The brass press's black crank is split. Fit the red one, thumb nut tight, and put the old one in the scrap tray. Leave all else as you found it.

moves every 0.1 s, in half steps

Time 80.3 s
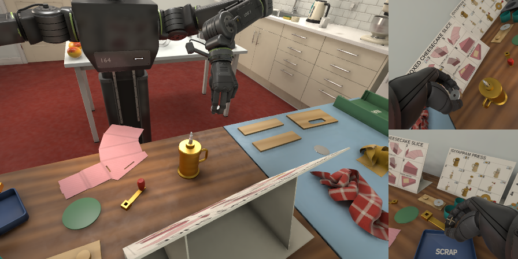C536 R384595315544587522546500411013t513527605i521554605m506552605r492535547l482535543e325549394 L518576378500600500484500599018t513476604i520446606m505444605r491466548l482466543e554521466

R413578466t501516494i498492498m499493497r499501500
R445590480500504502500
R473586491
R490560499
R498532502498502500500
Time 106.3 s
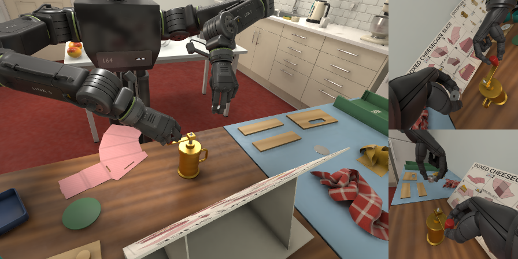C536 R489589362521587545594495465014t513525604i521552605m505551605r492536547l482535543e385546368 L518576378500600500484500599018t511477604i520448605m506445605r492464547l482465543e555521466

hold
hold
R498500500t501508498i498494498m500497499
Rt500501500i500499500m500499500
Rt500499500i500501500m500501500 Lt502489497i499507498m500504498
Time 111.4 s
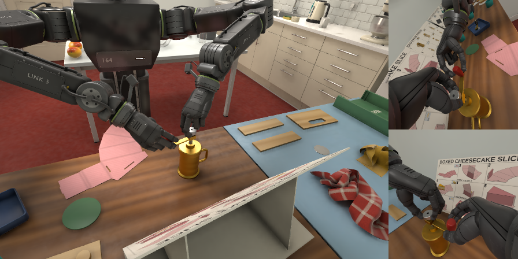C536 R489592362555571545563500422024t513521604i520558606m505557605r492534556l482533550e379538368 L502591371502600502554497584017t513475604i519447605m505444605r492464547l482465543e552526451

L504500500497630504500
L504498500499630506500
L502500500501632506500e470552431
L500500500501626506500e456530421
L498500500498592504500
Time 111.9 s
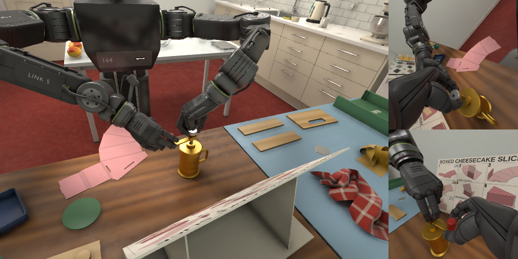C536 R489592362555571545563500422024t513521604i520558606m505557605r492534556l482533550e379538368 L503590370501600501599499513017t513475604i520447605m505444605r492464547l482465542e549538442

L496498500498554504500
L498498502
hold
hold
Lt498487496m500507498
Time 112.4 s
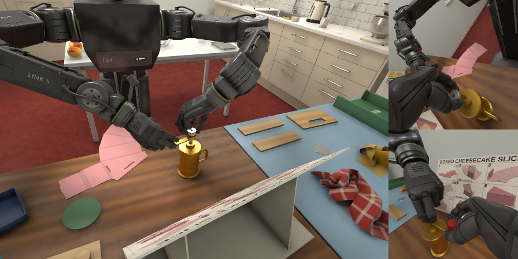C536 R489592362555571545563500422024t513521604i520558606m505557605r492534556l482533550e379538368 L503590371500600500600500498017t513475604i520447605m505444605r492464547l482465543e547539438

Lt498490497i499507498m500505498
L498498500500498500500t499497499i500502499m500502499
L496498500500492500500t501500500i500499500m500499500
L496498500500478500500t501501500i500499500m500499500
L496498500500460500500t500502500i500498500m500498500
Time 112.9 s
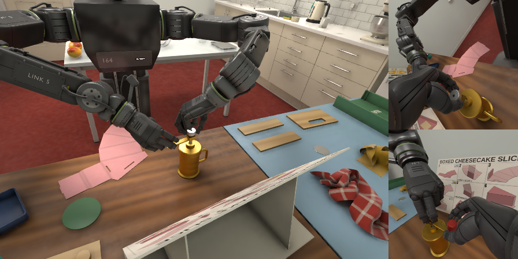C536 R489592362555571545563500422024t513521604i520558606m505557605r492534556l482533550e379538368 L503590370500600500600500504021t513477605i520446605m506442605r492464547l482465543e547539438

L498500502500424498500t500502500i500498500m500498500e526478545
L498500502500390498500t500506500i499493500m500494500r500501501l500500501
L498498502500368498500t500506500i499491500m500494500r500502503l501502502
L496496502498362500500i500493500m500496500r500502505l500501503e510424551
L494496503496366502500t499502500i501498500m499500500l501502504e496420533
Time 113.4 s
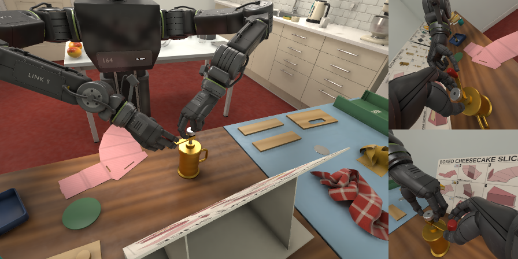C536 R489592362555571545563500423024t513521604i520558606m505557605r492534556l482533550e379538368 L503591370503600502569496572035t513483605i519436606m506436605r492466551l482467545e552531449

L492496503494374503500m500501500l500501505e492448513
L492496501494374503500i500501500r500500502e489474495
L494494499494366501500
L497492494494356501500r500500502
L497492494494350499500r500500502e442472420
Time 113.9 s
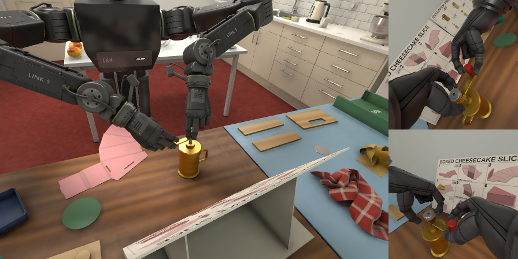C536 R489592362555571545563500423024t513521604i520558606m505557605r492534556l482533550e379538368 L502591371499600503485497599034t512484605i520437606m506437605r492466554l482468549e549523448

L497494494494348497500l500500501e412444404
L498496496495348495500e377414398
L500496498497346494500e345400402
L502494500499346494500e330408412
L502492502499362494500e354442429
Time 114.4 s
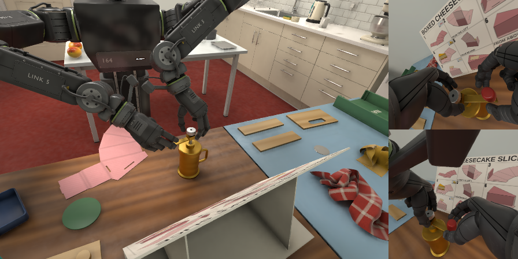C536 R489592362555571545563500423024t513521604i520558606m505557605r492534556l482533550e379538368 L502591370498600501408497538034t512484605i520437606m506437605r492466555l482468550e527509430

L500490502499406494500
L500494502
hold
hold
L500498502500498498500
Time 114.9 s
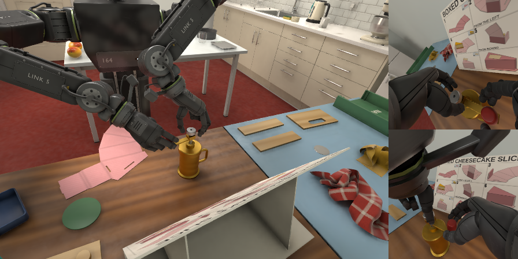C536 R489592362555571545563500423024t513521604i520558606m505557605r492534556l482533550e379538368 L503590370500600500400500508034t512484605i520437606m506437605r492466555l482468550e516505424

hold
hold
L498498502500502500500t500495500i500505500m500504500
L500500502500504500500i500506500m500505500
L500500502500506500500t500495500i500506500
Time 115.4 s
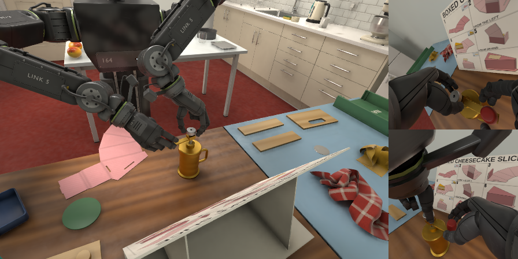C536 R489592362555571545563500422024t513521604i520558606m505557605r492534556l482533550e379538368 L503590370500600500400500509026t512480605i520442606m506441605r492466555l482468550e515505424

L500500502500506500500t500495500i500506500m500505500
L500498502500508500500t500495500i500506500m500505500
L500498502500512500500i500506500m500505500
L500498502500524500500t500501500i500506500m499500500
L498498504500544500500t500496499i500502499m500502499
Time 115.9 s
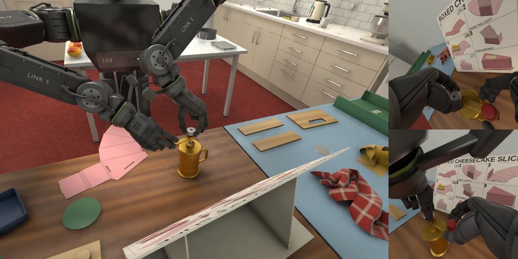C536 R489592362555571545563500422024t513521604i520558606m505557605r492534556l482533550e379538368 L503590369500600501402500518020t513479605i520449606m505444605r492466555l482468550e516505425

L498500504500578500500t500489497i499504498m500504498r500500499l501499499e541488535
L498500504500610502500t501483495i499505497m500506497r500500497l501500498e573500554
L497498504500634502500t500486496i499505498m500505498e619538570
L497498506500644502500t500486496i499506498m500506498l501500498e651582585
L499498506498648500500t500485496i499507498m500507498r500500498l501500498e654612594
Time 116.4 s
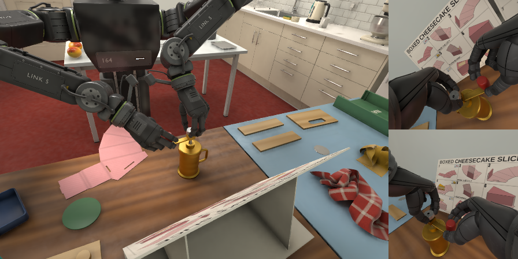C536 R489591362555571545563500422024t513521604i520558606m505557605r492534556l482533550e379538368 L502591370499600502443498582017t513476604i520448605m506445605r492466552l483467548e532508435

L503498506498648500500i499508498r500500498
L505498505496646500500r500500498l500500498e593588584
L503498506498642500500r500500498l500500498
L504500503496636502500t500485495m499508497r500500498
L504498502496630502500
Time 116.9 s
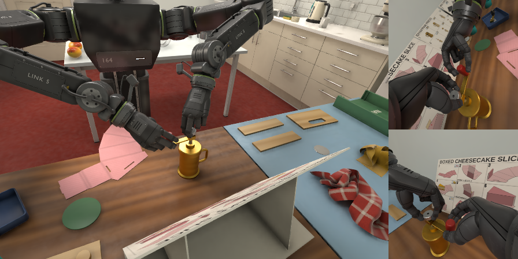C536 R489592362555571545563500422024t513521604i520558606m505557605r492534556l482533550e379538368 L502590371502600503536497593016t513475604i521448606m505444605r492467549l483467545e550523450

L504498500497630504500r500499498l500499499
L504498500498636504500
L502498500499642506500e485570443
L500500500501648508500
L498498500501630508500r499499499l500499499
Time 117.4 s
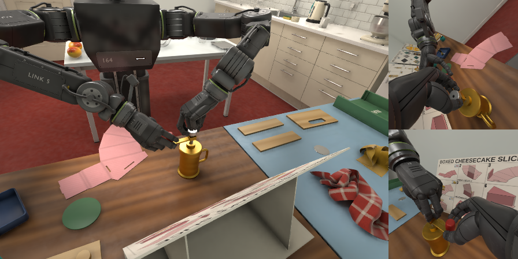C536 R489592362555571544563500422024t513521604i520558606m505557605r492534556l482533550e379538368 L503590371502600501596497527016t514475604i520448606m505445605r492466548l482466544e550536445

L496498500501590508500
hold
hold
L498500502500506500500
hold
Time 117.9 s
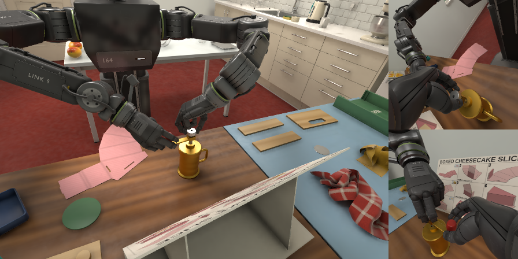C536 R489592362555571545563500423024t513521604i520558606m505557605r492534556l482533550e379538368 L503590370500600501600500498016t514475604i520448605m505445605r491465547l482465543e547540437

hold
L498500502500496500500t499492498i499504499m500504499r500499500
L498500502500492500500t500499500i500501500m500501500r500500499
L498500502500478500500t500501500i500499500m500499500r500501500
L498500502500460500500t500501500i500498500m500498500r500501500e515488524
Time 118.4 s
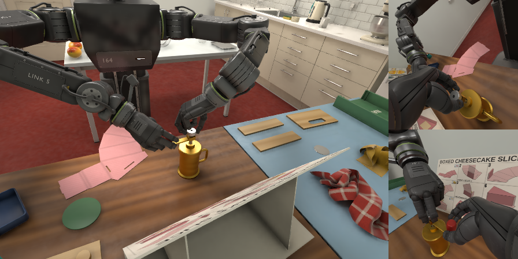C536 R489592362555571545563500422024t513521604i520558606m505557605r492534556l482533550e379538368 L503590370500600501600500504020t514478605i521447606m505444605r491465547l482465543e547539438

L500500500500424498500t500501500i500498500m500498500
L498500500498390498500t500502500i500497500m500497500r500499500
L498498502498370498500t500507500i500490500m500493500r500500502l500501502e526444565
L496496502496362500500t499506500i499490499r500501505l501502503
L494494503496366502500i499492499m500496500r500501504l500501504
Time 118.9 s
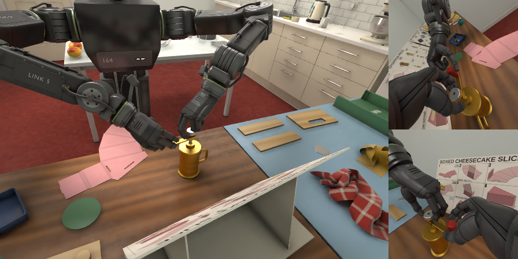C536 R489592362555571545563500423024t513521604i520558606m505557605r492534556l482533550e379538368 L503591370503600502569497572034t513483605i520437605m505436605r492466550l482467546e552531449

L492494503497372504500i499498500m500501500e492442515
L492496501496374502500i500501500m500501500r500499503l500500502e491476495
L496496498494366501500i500502500r500500504
L497494494494356499500l500500501
L499492494492350499500i500501500l500500501e442472420
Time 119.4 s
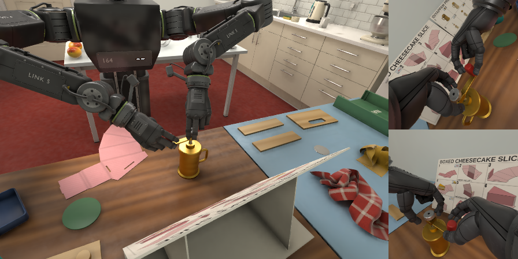C536 R489592362555571545563500422024t513521604i520558606m505557605r492534556l482533550e379538368 L503591371499600503485497599035t513484605i520437605m505437605r492466555l482467548e549524448

L497494494494348497500l500500501e414446404
L498494496496348497500l501500501e379416398
L500496498497346494500e349402399
R498498502 L502494500499346494500e332408409
L502492502499362492500l500500501e348434428
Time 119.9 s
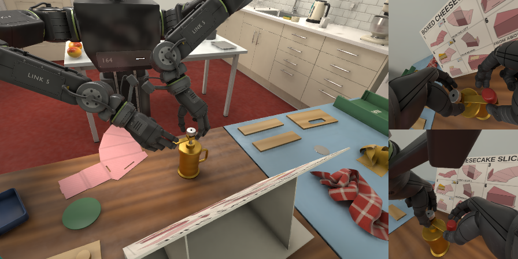C536 R489592362555571545563500423024t513521604i520558606m505557605r492534556l482533550e379538368 L503591370498600501408497538034t513484605i520437605m505437605r492466555l482467549e528510430

L500490502499406494500e394464454
hold
L500496502500480498500
hold
hold
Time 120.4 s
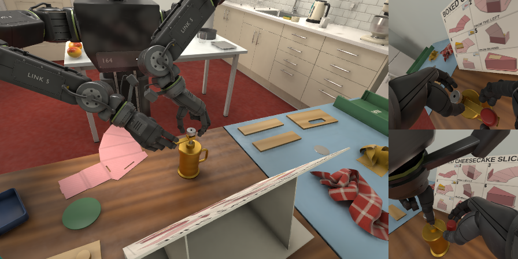C536 R489591362555571545563500423024t513521604i520558606m505557605r492534556l482533550e379538368 L503590370500600500400500508034t513484605i520437605m505437605r492466555l482467550e515505424

hold
L498498502500502500500t500495500i500504500m500504500
L498498502500504500500t500494500m500505500
L500498502500506500500i500505500m500505500
L500498502500506500500t500495500i500504500m500505500
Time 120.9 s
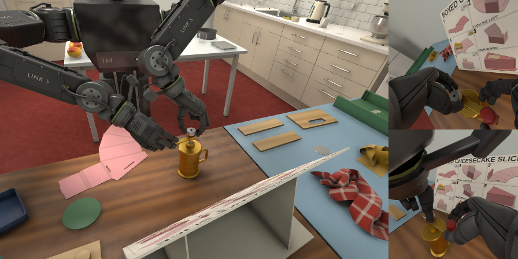C536 R489591362555571545563500422024t513521604i520558606m505557605r492534556l482533550e379538368 L503590370500600500400500510024t513479605i520442605m505442605r492466555l482467550e515505424

L500498502500508500500t500495500i500504500m500505500
L500498502500512500500t499500500i500505500m500505500
L500500502500526500500i500505500m500499500
L500500502500544500500i500505500m500499499
L498500502500578500500t500492498i500500499m500503499
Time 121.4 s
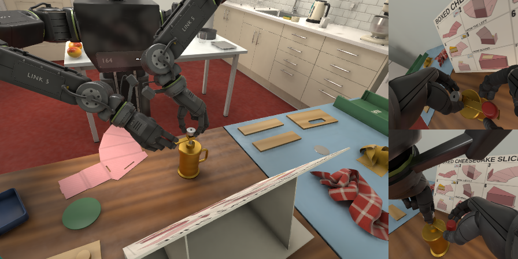C536 R489591362555571545563500423024t513521604i520558606m505557605r492534556l482533550e379538368 L503590369500600501403500526022t513480605i520448606m505443605r492466555l482467550e517504426

L498500504500610500500t501486497i499502499m500507499r500500498l500500498e581508553
L497500506500634500500t501482495i499504498m500508498l501500498e627546571
L497498506500644502500i499506498m500509497r500500497e655590586
L501498506498648502500m500509496l501500498e650608595
L502498504498648500500r500500498
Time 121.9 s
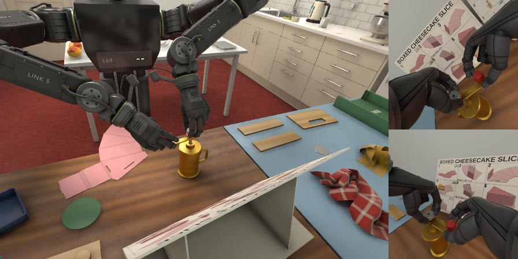C536 R489591362555571545563500422024t513521604i520558606m505557605r492534556l482533550e379538368 L502591370499600503461497592017t515475604i520448605m505445605r492466553l483467547e539513439

L505498505496644500500t498486496r500500498l500500498e588580582
L503498506496642500500r500500498l500500498
L502498504496636502500
L504498502496630502500r500500498l500500498
L504498500497630504500
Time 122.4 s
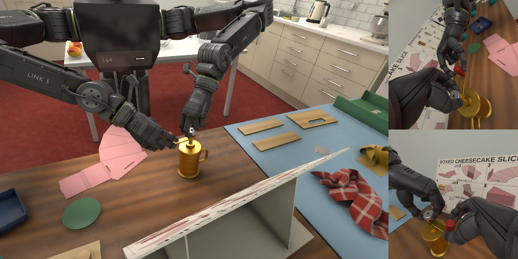C536 R489591362555571545563500422024t513521604i520558606m505557605r492534556l482533550e379538368 L502591371502600502552497586017t515475605i520448605m505445605r492467550l482467545e551525451

L504498500498636504500
L502498500499644506500i499505499r500499498l500499499e485572443
L500500500501648508500
L498498500501630508500
L496498500501588508500
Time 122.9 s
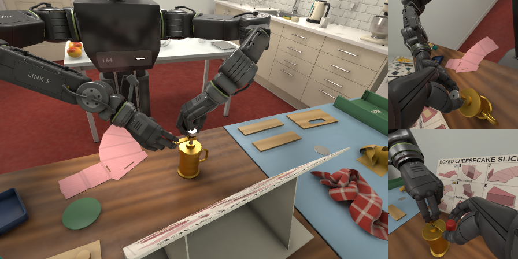C536 R489591362555571545563500422024t513521604i520558606m505557605r492534556l482533550e379538368 L503590370501600500599499511017t515475605i520447605m505445605r492466548l482466543e549538441

Lt497486495r500499499l500499499
L496498502500518502500
hold
L498500502
Lt496491497i500502499m500507497r499499500
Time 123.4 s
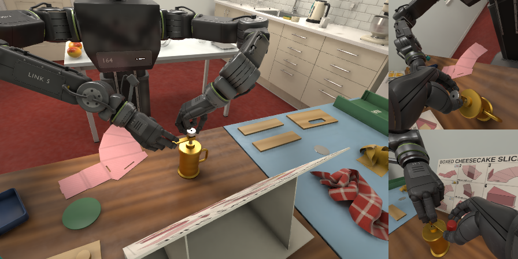C536 R489591362555571545563500422024t513521604i520558606m505557605r492534556l482533550e379538368 L503590370500600501600500498017t514475604i520448605m505445605r492465547l482465543e547540437

Lt498495499i500501500m500504499r500499500
L498500502500496500500t500499500i500501500m500501500r501500500
L498500502500488500500t501500500i500499500m500499500r500501500e503492506
L498500502500472500500t500501500i500498500m500498500
L498500502500446498500t500501500i500497500m500498500
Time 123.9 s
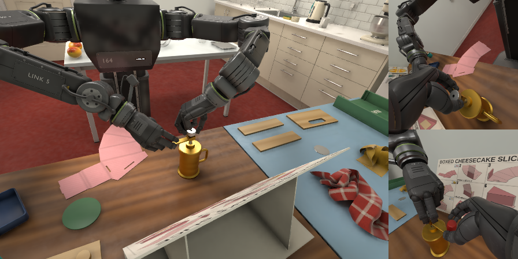C536 R489592362555571545563500422024t513521604i520558606m505557605r492534556l482533550e379538368 L503591370500600501600500507021t514478605i520446605m505443605r492465547l482465542e547539439

L498500500500410498500t500502500i500497500m500497500
L498498500498380498500t499506500i500492500m500494500r500500502l500501501e530458563
L498498502498366500500i500492500r500501505l500502504
L496496502496364502500m500497500r500501504l500501503
L494496503496370502500t499502500i500498500l501501505e495430527
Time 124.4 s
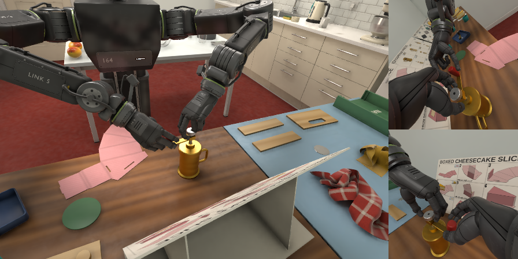C536 R489591362555571545563500423024t513521604i520558606m505557605r492534556l482533550e379538368 L503591370502600502564497577034t513483605i520437605m505437606r492466551l481467546e552530449

L492494503496374502500m500501500r500500502e493460507
L492494501496370502500i500501500l501500503
L496494497494362501500r500500502
L497494494492354499500r500500502l500500501e456480433
L497494494494348497500e431462412
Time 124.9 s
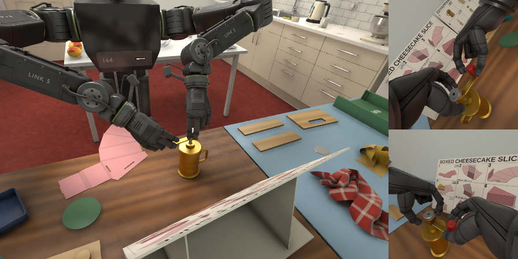C536 R489591362555571545563500423024t513521604i520558606m505557605r492534556l482533550e379538368 L503591371499600503478497597034t513484605i520438605m505438606r492466554l482467549e549524447

L497494494496346497500r500500502e397432400
L498496496497346494500e365408397
L502494498499348492500e339400404
L504492500499348492500e339422415
L502492502497378494500e376456438
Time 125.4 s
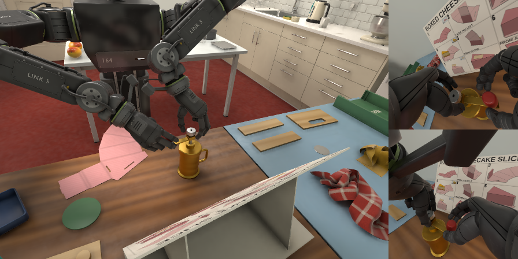C536 R489591362555571545563500423024t513521604i520558606m505557605r492534556l482533550e379538368 L503591370498600501405498531034t513484605i520438605m505438606r492466556l482467550e525509428

L500492502497424494500
hold
hold
hold
hold
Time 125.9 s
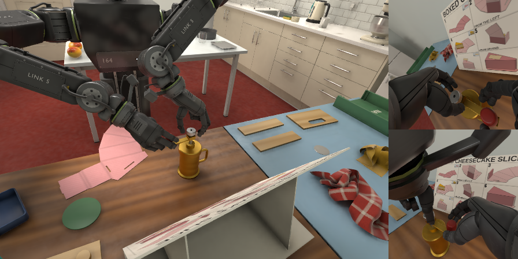C536 R489591362555571545563500423024t513521604i520558606m505557605r492534556l482533550e379538368 L503590370500600500400500508034t513484605i520438605m505438606r492466556l482467550e516506424

Lt500498500m500502500
L498500502500504500500t500494500i500504500m500506500
L500500502500506500500
L500498502500506500500t500495500i500504500m500506500
L500498502500508500500t500495500i500504500m500506500
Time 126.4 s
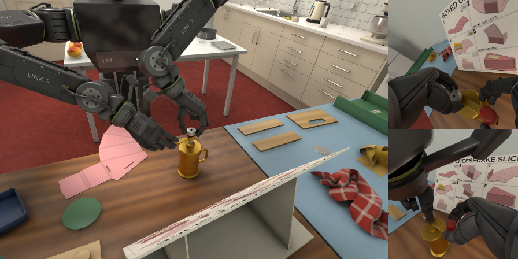C536 R489591362555571545563500422024t513521604i520558606m505557605r492534556l482533550e379538368 L503591370500600500401500511023t513478605i520442605m505444606r492466556l482467550e516506424

L500498502500512500500t500498500i500504500m500506500
L498498502500526500500t500500499i500504500m500501499e505492509
L498500502500544500500i500504500e510484517
L498500502500578500500i500504500
L498500504502610502500i500505500e579504553
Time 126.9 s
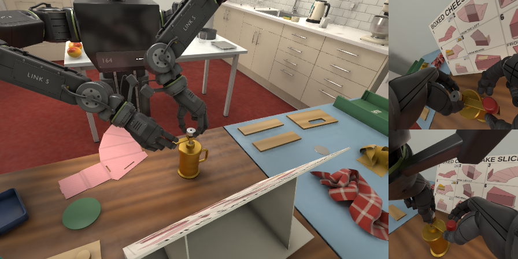C536 R489591362555571545563500423024t513521604i520558606m505557605r492534556l482533550e379538368 L503591369500600500408500539021t514479604i520447605m505445605r492466556l482467550e518504427

L497498506502634502500t499497500i500501500m500502500e627546571
L497498506500644502500t499490498i499502499m500504499r500500498l500500499e657590586
L499498506498648502500t500485497i499505498m500507498l500500498e652612594
L503498506496648500500t500486496i499507497m500508497r500500497l501500498e624600596
L505498505496642500500t500486496i499508497m499510496l501500498
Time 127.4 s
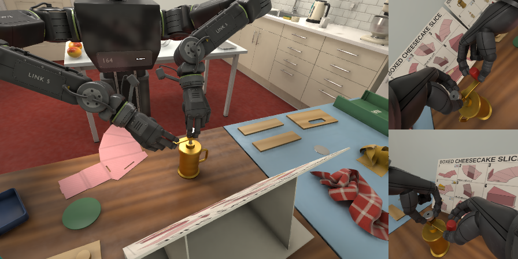C536 R489592362555571545563500422024t513521604i520558606m505557605r492534556l482533550e379538368 L502591370500600503481497598018t514476604i520448605m506445605r492466553l482467548e544517443

L503498506496638500500r500500498l501500498
L502498504496630502500r500500498l500500498
L504498502496626502500m500509497r500500498l500500498
Rt499501500 L504498500497624504500
Rt500501500 L504498500498632504500i498507498r500500498l500500498e507578473
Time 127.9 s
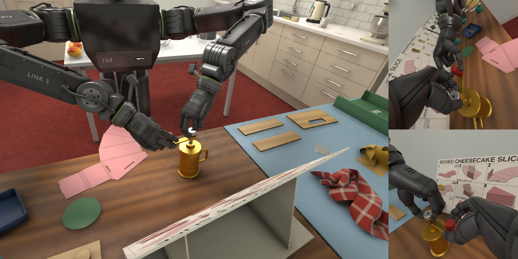C536 R489591362555571545563500422024t513521604i520558606m505557605r492534556l482533550e379538368 L503591371502600502563497577017t514476604i520448605m505445605r492466550l482467545e551526451

L502498500499640506500
L500498500499648506500e471562427
L498498502499638508500r500499498l500499499
L496498502501598506500
hold
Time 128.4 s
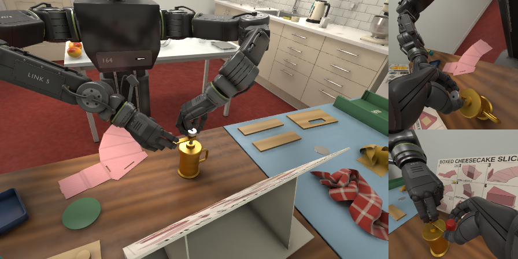C536 R489592362555571545563500422024t513521604i520558606m505557605r492534556l482533550e379538368 L503590370501600500600499503017t514476604i520448605m505445605r492466548l482466543e548538439

hold
Lt498487496r499499499l500499500
hold
Lt498489497i499506499m500508497
Lt499493498i500504499m500505498
L498500500500498500500t500498500i500501500m500501500
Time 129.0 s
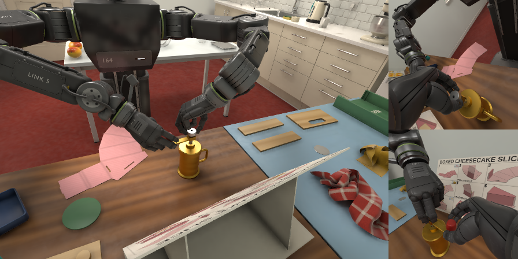C536 R489591362555571545563500422024t513521605i520558606m505557605r492534556l482533550e379538368 L503590371500600500600500498018t514477604i520448605m505445605r491465547l482465543e547539437

Rt500499500 L498500500500490500500t500501500i500499500m500499500
Rt500499500 L498500500500476500500t500501500i499498500m500499500
Rt500500499 L500500502500452500500t500501500i499498500m500498500
Rt500501500 L500500502500416500500t500502500i500497500m500497500e528474551
L498498502498386500500t500506500i500492500m500494500r500500501l500501502
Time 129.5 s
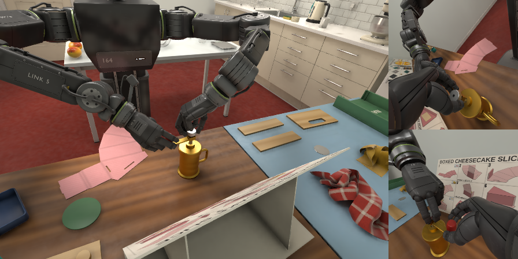C536 R489592362555571545563500423024t513521604i520558606m505557605r492534556l482533550e379538368 L503591370501600501598499520023t514479604i520445606m505443606r491465547l482465543e549537442

L496498502498370500500t499505500i500491500r500501505
L494496503496366500500i500494500r500500504l501502505e506420548
L494496503496372502500t499501500i500498500r500501503l500500503e491420527
L494494503496378502500r500500502l500500503e492448513
L494496501496378502500m501500500
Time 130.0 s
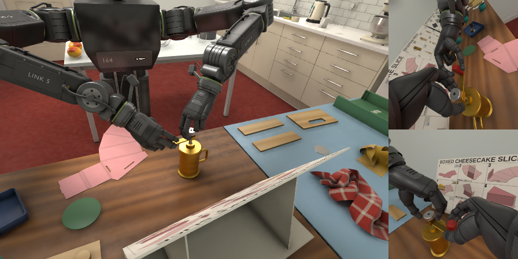C536 R489591362555571545563500423024t513521605i520558606m505557605r492534556l482533550e379538368 L503591371501600502547497588034t513484604i520437606m505438606r491466552l482466548e551524451

L496494498496368500500r500500502
L498494496494358499500l501500501
L497494494494350499500r500500502e444476422
L497494494494348497500e418460405
L498496496496348497500l500501501e383430397
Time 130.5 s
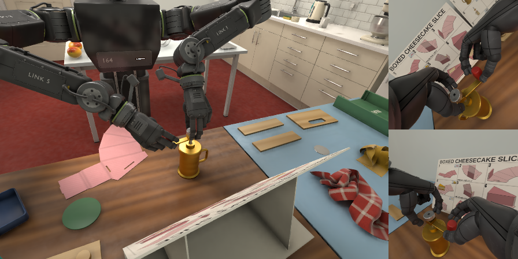C536 R489592362555571545563500422024t513521605i520558606m505557605r492534556l482533550e379538368 L503591370498600502456497590034t513484604i520437606m506438606r491466554l482466549e544520441

L498496498497348494500r500500501e353412401
L500494500499346494500e330410410
L502492502499362492500e348438428
L500492502499406494500e396466454
L500494502500450496500
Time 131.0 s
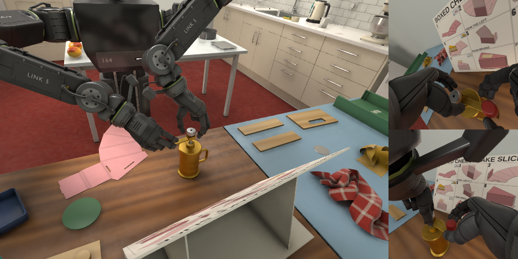C536 R489591362555571545563500423024t513521605i520558606m505557605r492534556l482533550e379538368 L503591370499600500401499516034t513484604i520437606m506438606r491466555l482467550e518506425

L500496502
hold
hold
hold
Lt499496500i500505500m500505500
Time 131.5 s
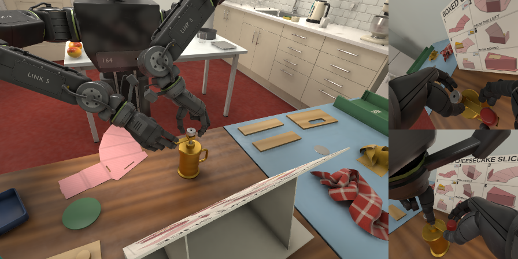C536 R489591362555571545563500422024t513521605i520558606m505557605r492534556l482533550e379538368 L503591370500600500400500508034t513484604i520437606m506438606r491466555l482467550e515505424

L500500502500504500500t499495500i500506500m500506500
L500500502500506500500i500506500m500506500
L500498504500506500500t500496500i500506500m500506500
L500498502500508500500t500496500i500506500m500506500
L498498502500512500500t500501500i500506500m500501499
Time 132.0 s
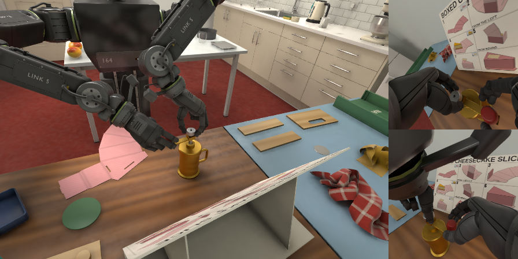C536 R489591362555571545563500422024t513521605i520558606m505557605r492534556l482533550e379538368 L503591370500600501401500511022t512479605i520446606m506445606r491466555l482467550e515505424

L498498502500526500500i500506500
L498500502500544500500t500494499i500502499m499505498
L498498502500578500500t501489498i499504498m499508498r500500498l501499499
L498500504500610500500i499504498l501500498e581508553
L497500506500634502500t500489497i499505498r500500498e627546571
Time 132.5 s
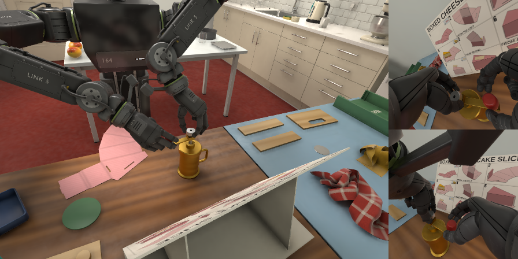C536 R489591362555571545563500423024t513521605i520558606m505557605r492534556l482533550e379538368 L503591369500600501411500546018t514478605i520449605m505447606r491466554l482467549e521504429

L497500506500644502500t499488497m500506498r500500498l501500498e655590584
L499498506498648502500t498487496i499506498m500507497r500500498l501500498e652608594
L503498506496648500500t498487496i499507498m500509497r500500498
L503498506496644500500t499486496m500510496r500500498l500500498e589580584
L503498506498642500500t498486496r500500498l500500498
